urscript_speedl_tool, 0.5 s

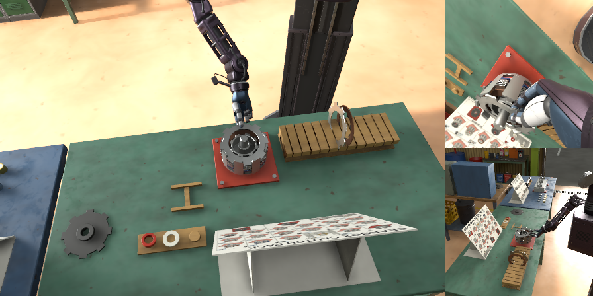R 10 803 656, 9 1 -100, 5 100 1, 0, tips 11 33 105, 19 43 105, 4 44 104, -8 36 47, -18 35 42. Base. Camera 912, -5 81 58, 100 6 0

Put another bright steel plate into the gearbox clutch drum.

speedl(in_tool([0.001, 0.008, 0.001, -0.33, -0.01, -0.01]), a=5)
rq_move(255)
set_thumb([0.000, 0.000, 0.000])
set_index([0.003, 0.005, 0.002])
set_middle([0.000, 0.001, 0.002])
set_ring([0.000, 0.000, 0.000])
set_little([0.000, 0.000, 0.000])
set_base([0.000, 0.000, 0.000])
